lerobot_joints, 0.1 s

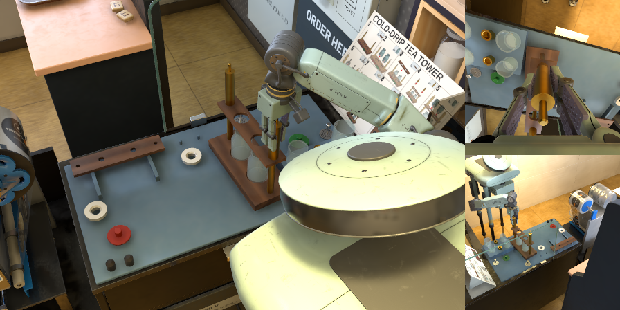R joints 89 109 -54 115 -55 110 -146, 537 -149 242, 2 1 -100, -8 100 0, 24. Torso joints 618. Base. Camera -127 382 1111, 57 -35 -74, -53 -85 0
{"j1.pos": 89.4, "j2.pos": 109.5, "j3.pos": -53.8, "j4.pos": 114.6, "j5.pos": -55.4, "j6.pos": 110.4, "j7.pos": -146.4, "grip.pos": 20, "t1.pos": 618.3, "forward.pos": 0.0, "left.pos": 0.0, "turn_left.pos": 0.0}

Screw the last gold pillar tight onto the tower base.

{"j1.pos": 91.0, "j2.pos": 112.0, "j3.pos": -55.1, "j4.pos": 114.9, "j5.pos": -54.5, "j6.pos": 108.2, "j7.pos": -117.0, "grip.pos": 10, "t1.pos": 618.9, "forward.pos": -0.2, "left.pos": 0.1, "turn_left.pos": 0.0}
